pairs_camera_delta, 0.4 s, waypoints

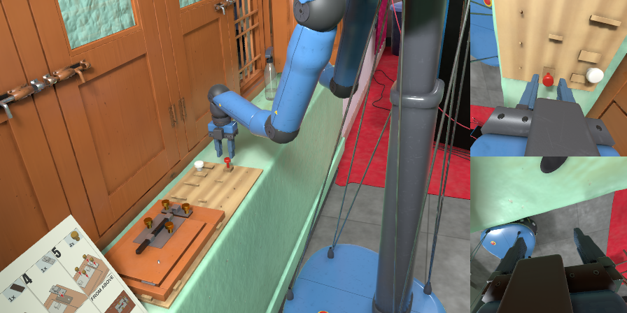R 293 -260 1834, 9 88 47, 47 -45 76, 94. L -34 -11 1532, 9 88 46, -92 -11 38, 38. Base. Camera 791, -9 -88 -47

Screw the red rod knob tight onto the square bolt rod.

R: position x=+0 y=+0 z=-1 | L: position x=+4 y=-2 z=+7 rotation rx=+0.4 ry=+0.0 rz=-0.1 | base forward=+0 left=+0 turn_left=+0.0
